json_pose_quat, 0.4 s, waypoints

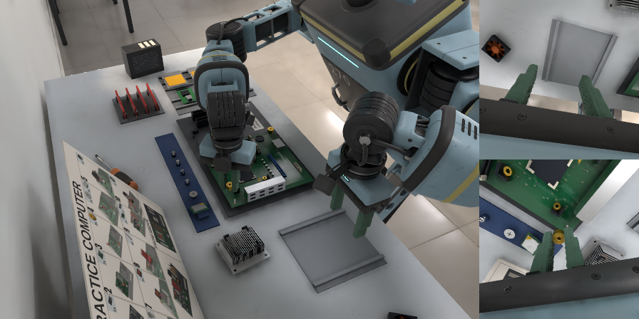R 511 122 77, 0 0 -100, -75 66 0, 16. L 383 374 172, 0 0 -100, 1 -100 0, 60. Base. Camera 739 734 732, -29 -69 -66, -92 40 -2
{"right": {"position": [0.511, 0.122, 0.077], "rotation": [0.001, 0.411, -0.912, -0.002], "gripper": 0.016}, "left": {"position": [0.383, 0.374, 0.172], "rotation": [0.000, 1.000, 0.003, 0.002], "gripper": 0.060}, "base": [0.000, 0.000, 0.000]}

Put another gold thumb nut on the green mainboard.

{"right": {"position": [0.504, 0.137, 0.067], "rotation": [-0.003, 0.422, -0.906, -0.002], "gripper": 0.009}}
